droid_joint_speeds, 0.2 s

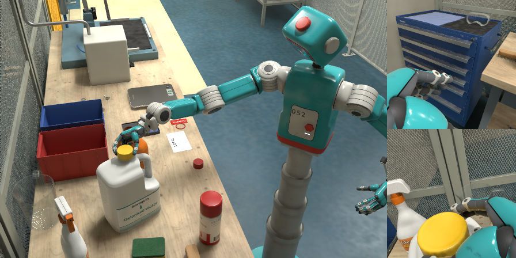R joints 65 43 -22 43 49 -33 65, 530 -385 262, 82 40 -41, 44 -90 0, 42, tips 10 6 82, 16 57 83, 4 57 83, -6 27 43, -14 26 38. L joints -31 44 39 120 98 -57 20, 266 237 172, 14 -81 -57, -98 -17 0, 63, tips 10 8 81, 14 -70 82, 3 -70 83, -8 -70 80, -19 -69 68. Torso joints 486. Camera 1174 227 988, -69 -41 -60, -51 86 0

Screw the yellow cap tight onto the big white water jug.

[-0.26, -0.05, -0.03, 0.60, -1.61, -0.28, 1.82, 0.60, 0.011, 0.051, -0.045, -0.005, -0.035, -0.012, 0.001, -0.028, -0.015, 0.000, 0.000, 0.000, 0.000, 0.000, 0.000, 0.00, 0.00, 0.00, 0.00, 0.00, 0.00, 0.00, 0.00, 0.000, 0.000, 0.000, 0.000, 0.000, 0.000, 0.000, 0.000, 0.000, 0.000, 0.000, 0.000, 0.000, 0.000, 0.000, 0.000]
